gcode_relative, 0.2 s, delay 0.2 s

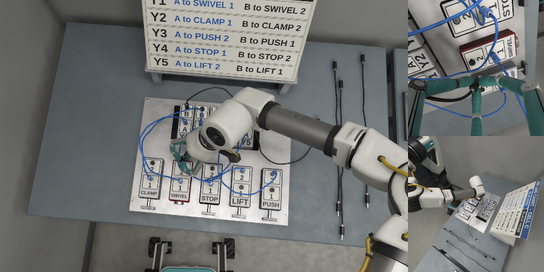R 486 -1 122, -7 36 -93, -60 73 32, 8, tips 0 -11 199, 8 6 198, -9 6 198. Base. Camera 310 -67 1083, 24 1 -97, 2 -100 -1

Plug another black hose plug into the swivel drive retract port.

G91 G1 X-0.4 Y0.2 Z-1.9 A-1.0 B-4.1 C5.2 S0.0
